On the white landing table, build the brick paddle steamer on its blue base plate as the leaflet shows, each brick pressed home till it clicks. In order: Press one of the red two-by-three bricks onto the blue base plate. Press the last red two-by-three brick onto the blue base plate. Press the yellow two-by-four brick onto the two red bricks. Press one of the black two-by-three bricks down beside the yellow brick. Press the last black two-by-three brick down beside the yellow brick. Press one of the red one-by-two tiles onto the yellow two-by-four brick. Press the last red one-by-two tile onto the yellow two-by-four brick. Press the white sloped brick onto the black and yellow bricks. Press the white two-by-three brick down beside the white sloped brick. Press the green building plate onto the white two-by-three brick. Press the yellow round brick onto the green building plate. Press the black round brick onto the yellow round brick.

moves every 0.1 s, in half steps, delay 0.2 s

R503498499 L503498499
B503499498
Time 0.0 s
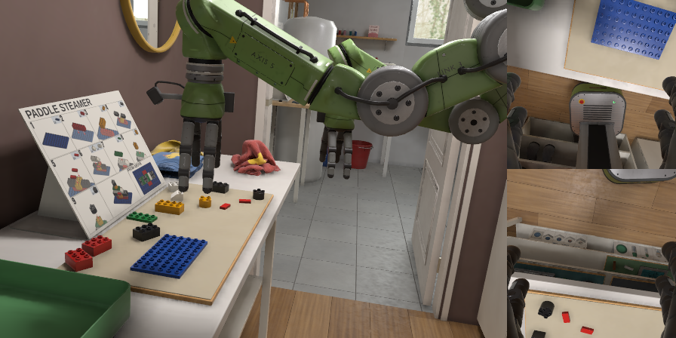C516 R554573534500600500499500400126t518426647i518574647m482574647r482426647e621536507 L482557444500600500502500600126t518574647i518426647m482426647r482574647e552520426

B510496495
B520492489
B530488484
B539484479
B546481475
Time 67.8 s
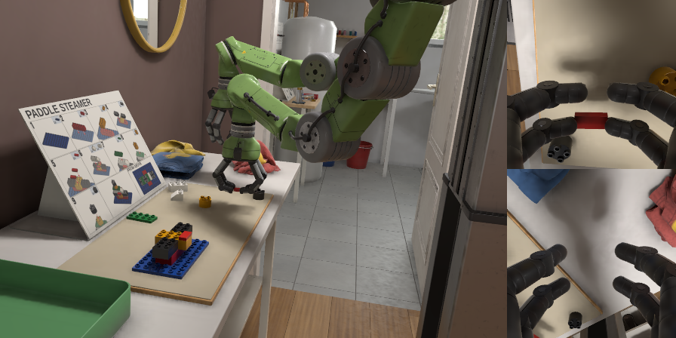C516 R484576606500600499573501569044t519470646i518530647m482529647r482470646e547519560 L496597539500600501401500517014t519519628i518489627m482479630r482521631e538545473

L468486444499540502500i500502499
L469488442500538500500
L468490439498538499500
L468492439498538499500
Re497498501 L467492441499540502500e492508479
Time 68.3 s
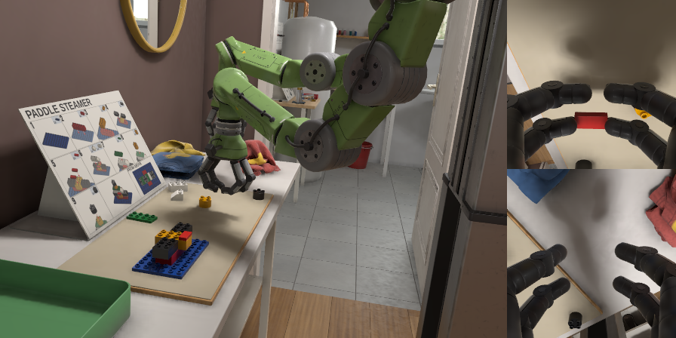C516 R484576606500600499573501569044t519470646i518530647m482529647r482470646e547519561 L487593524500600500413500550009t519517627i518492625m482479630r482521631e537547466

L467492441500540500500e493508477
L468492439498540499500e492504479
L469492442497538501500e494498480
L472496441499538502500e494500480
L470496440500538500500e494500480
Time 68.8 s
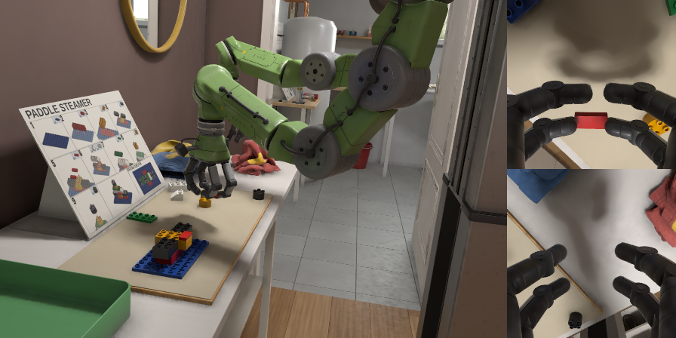C516 R484576606500600499573501569044t519470646i518530647m482529647r482470646e547519561 L479591509500600500436500576008t519517627i518493625m482479630r482521631e536548460

L469496438500540500500e491500481
L468496439499540502500e490498484
L471496438499538502500e490500484
L470496440498538499500
L468498439498538499500
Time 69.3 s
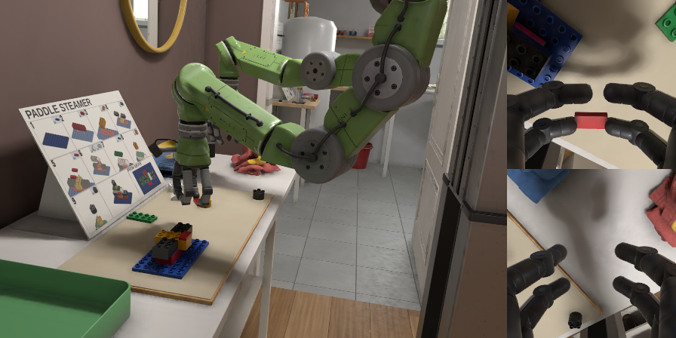C516 R484576606500600499573501569044t519470646i518530647m482529647r482470646e547519561 L471590494500600500466500594008t519517627i518493625m482479630r482521631e534548455

L467498441499540502500
L472500441499540502500
L474502442500538500500
L472504441500538500500
L476506452499532502500
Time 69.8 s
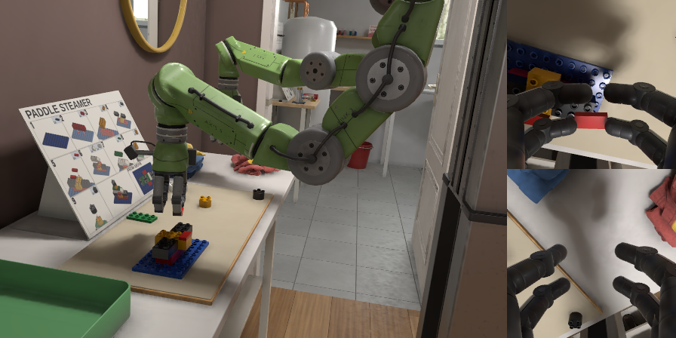C516 R484576606500600499573501569044t519470646i518530647m482529647r482470646e547519561 L463590479500600500500500600008t519517627i518493625m482479630r482521631e532547451

L483510464499524502500
L492510479500514500500
L498504490
hold
hold
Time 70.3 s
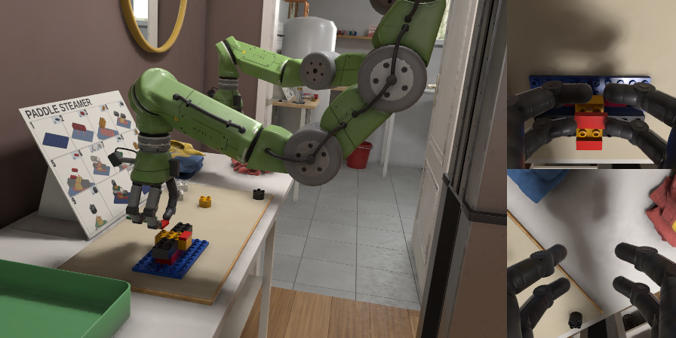C516 R484576606500600499573501569044t519470646i518530647m482529647r482470646e547519561 L457592468500600500525500597008t519517627i518493625m482479630r482521631e529547448

hold
hold
L503506499
L503514499500498500500
L503516497
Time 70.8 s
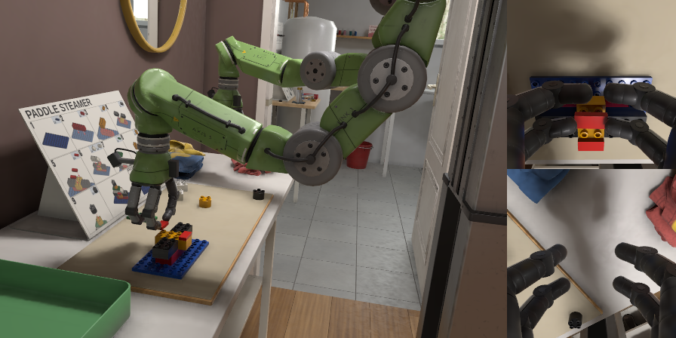C516 R484576606500600499573501569044t519470646i518530647m482529647r482470646e547519560 L457592468500600500525500597008t519517627i518493625m482479630r482521631e529547448

L501512498
hold
hold
hold
hold
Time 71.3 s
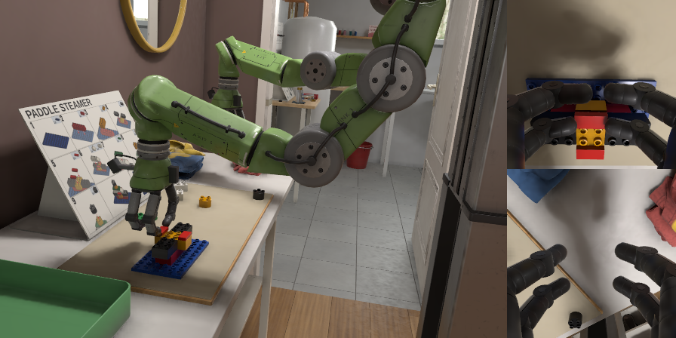C516 R484576606500600499573501569044t519470646i518530647m482529647r482470646e547519560 L457595468500600500524500597008t519517627i518493625m482479630r482521631e530547447

L503502499499502502500
hold
L503504499500502500500
L503506499
L503510497
L503514497
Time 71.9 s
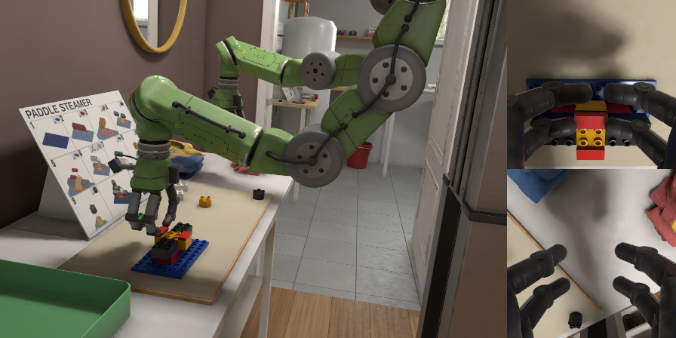C516 R484576606500600499573501569044t519470646i518530647m482529647r482470646e547519561 L457595468500600499525501597008t519517627i518493625m482479630r482520630e530547447

L503512497
hold
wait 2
L503506497
L505502498
Lt500503502i500495502m500508497r500492497
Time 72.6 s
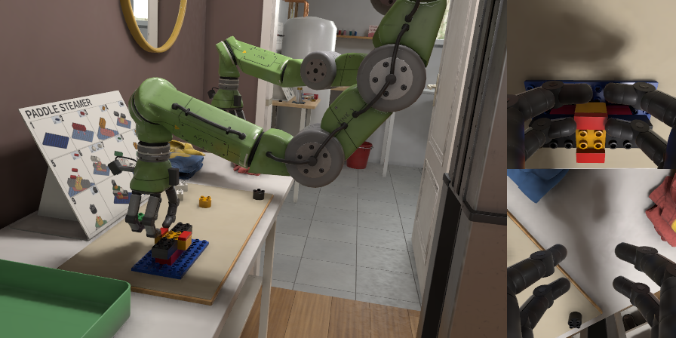C516 R484576606500600499573501569044t519470646i518530647m482529647r482470646e546519561 L457596468500600499525501597008t519517627i518493625m482479630r482521630e530547447

L503500497t500508502i500486504m500499499r500501499
Lt500511503i500480505m500493500r500508500
Lt500509503i500483504m500491501r500509501
L503498499t500505501i500489502r500508501
Lm500496501
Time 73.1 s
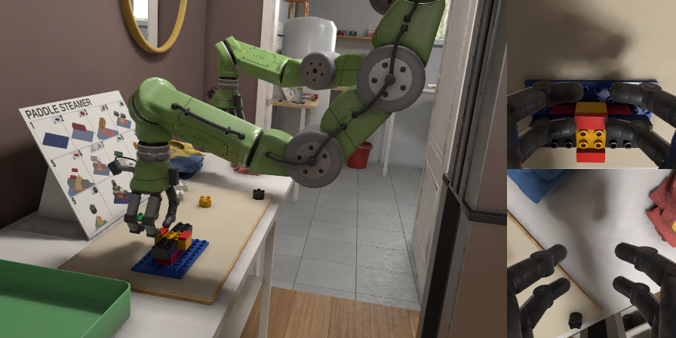C516 R484576606500600499573501569044t519470646i518530647m482529647r482470646e547519561 L457596468500600499525501597026t519524629i518482629m482478629r482522630e530548447

Lt500501500m500499500r500501500
hold
R500498496 L501496498
R489500480500492500500 L503484497
R478502461500482500500 L502470495
R472504446500476500500 L499452484500498500500
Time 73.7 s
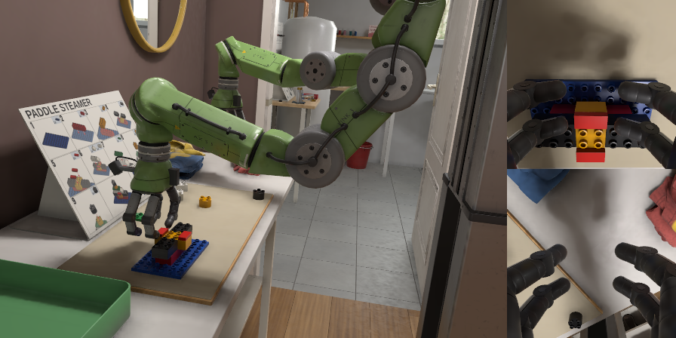C516 R483576605500600499573501569044t519470646i518530647m482529647r482470646e547519560 L457596468500600499525501597042t519529631i518471631m482471631r482529631e530548447

R467506437500474500500 L494440471500494500500
R462508428500470500500 L487442446500488500500
R459508422500466500500 L482450424500482500500
R457510417500464500500 L479462407501480498500
R457514417500466500500 L477468402501478498500
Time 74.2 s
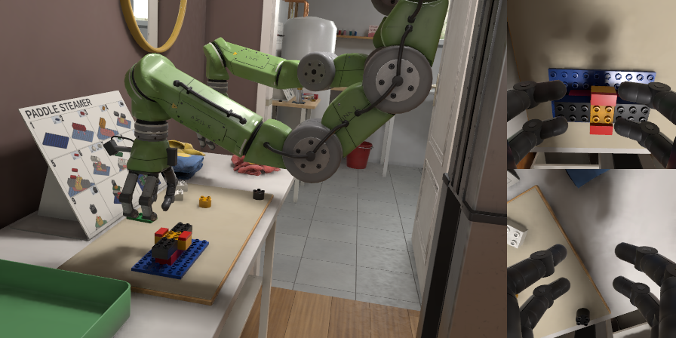C516 R476577592501600499557500582044t519470646i518530647m482529647r482470646e544519556 L456584462499600500521501598042t519529631i518471631m482471631r482529631e528545446

R456518418499466502500 L477474402500478500500
R454520422499466502500 L477478402498478499500
R454522422499464502500 L477484400498478499500
R456526423499464502500 L475486401497476501500
R459534422499466502500 L476492403499476502500
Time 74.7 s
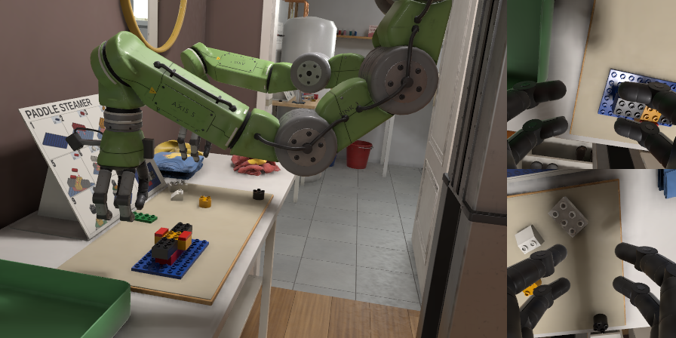C516 R464582571501600500529500596044t519470646i518530647m482529647r482470646e537520549 L450577438500600500502500600042t519529631i518471631m482471631r482529631e522540438

R461542425499470502500 L477494406499478502500
R472546446499478502500 L483500422500482500500
R486544467499486502500 L489504442498488499500
R497528488 L496504470497492501500
hold
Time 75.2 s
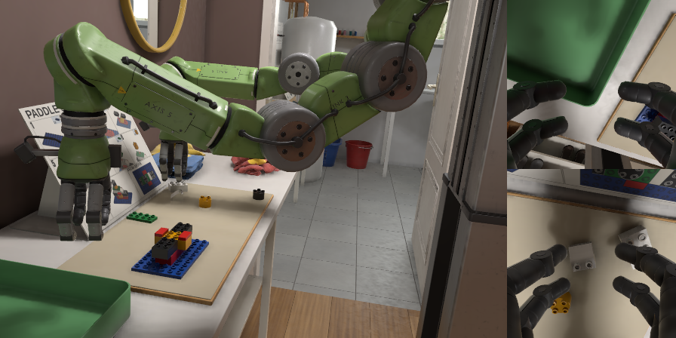C516 R453591552501600500501500600044t519470646i518530647m482529647r482470646e529520542 L443575414500600501483499598042t519529631i518471631m482471631r482529631e515536429

L505496504499500502500
L505496504
hold
hold
R501500503
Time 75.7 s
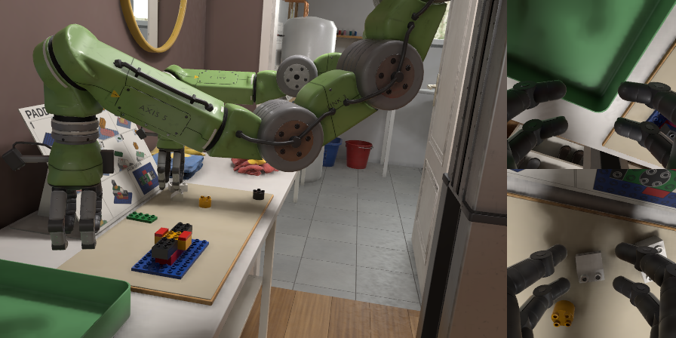C516 R452595551501600500499500600044t519470646i518530647m482529647r482470646e528522542 L442576410500600500479500598042t519529631i518471631m482471631r482529631e514536427

L503498503
hold
hold
R504498502
R504498502
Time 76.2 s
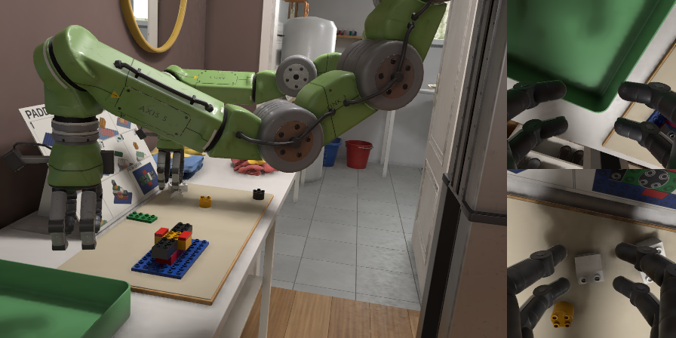C516 R452595551501600500499500600044t519470646i518530647m482529647r482470646e528522542 L442576410500600500480500598042t519529631i518471631m482471631r482529631e514536427

R505500498500492500500
R505502494500478500500
R503510493499476502500 L502498501
R502520496499486502500
R502526501t500505500i500494500m500495500r500505500
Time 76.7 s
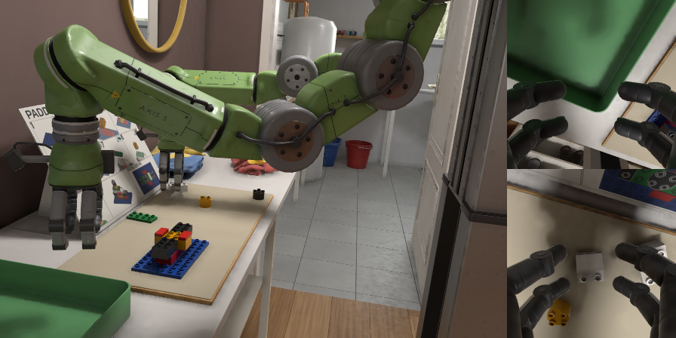C516 R452596550501600500490500599044t519470646i518530647m482529647r482470646e529522542 L442576410500600500480500598042t519529631i518471631m482471631r482529631e514536427

R501520503t500511500i500488500m500489500r500511500
R503512503t500511500i500488500m500488500r500511500
Rt500511500i500488500m500488500r500511500
Rt500504500i500494500m500501500r500499500
Rt500504500i500495499m500501499
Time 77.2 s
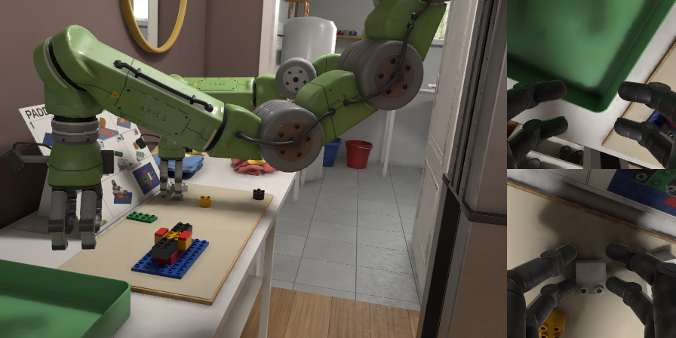C516 R452600550500600500486500599020t519482646i518518647m482521647r482477647e528523542 L442576410500600500480500598042t519529631i518471631m482471631r482529631e514536427

Rt500502499i500496498m500492497r500507498
R502500501t500509496i500485493m500480493r500519494
Rt500516492i500475487m500469487r500530488
Rt500520489i500471483m500462480r500537481
R503492499t500515492i500479488m500463481r500537482
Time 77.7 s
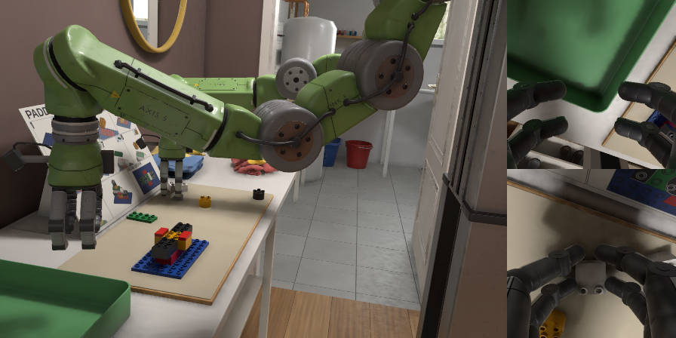C516 R452601550500600500486500599001t519490644i518507643m482520646r482478647e528523542 L442576410500600500480500598042t519529631i518471631m482471631r482529631e514536427

R503476497i500481488
R504462491500506500500
R509458476498518499500
R513462462498530499500
R516468450501536498500
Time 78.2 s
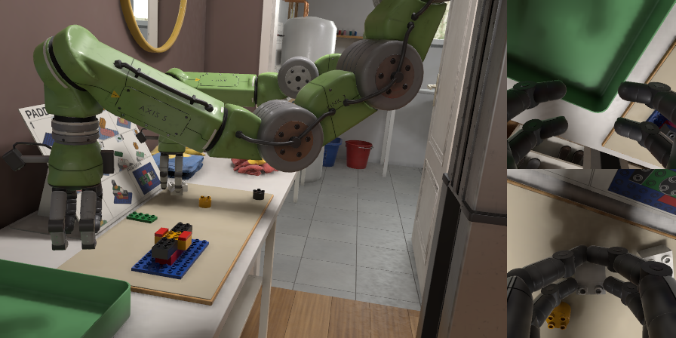C516 R453594548500600499491501600000t519492643i518502641m482519646r482478646e530522540 L442576410500600500480500598042t519529631i518471631m482471631r482529631e514536427

R514474445501540498500
R514480445500540500500
R513484447498540499500
R515486448498540499500
R513486447500540500500
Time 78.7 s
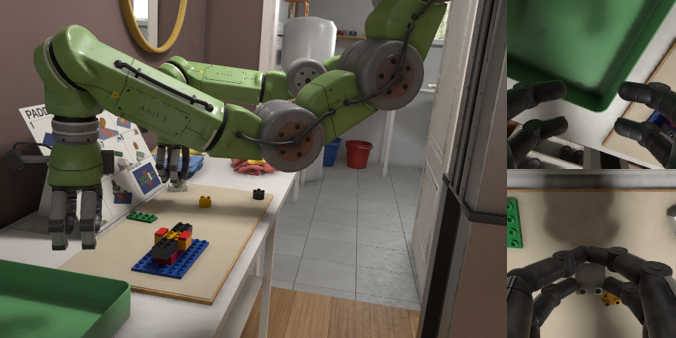C516 R455589535500600500522500598000t519492643i518502641m482519646r482478646e533523536 L442576410500600500480500598042t519529631i518471631m482471631r482529631e514536427

R514490445500540500500
R514492445498540499500
R514492445498542499500
R512490444500542500500
R512492444500540500500
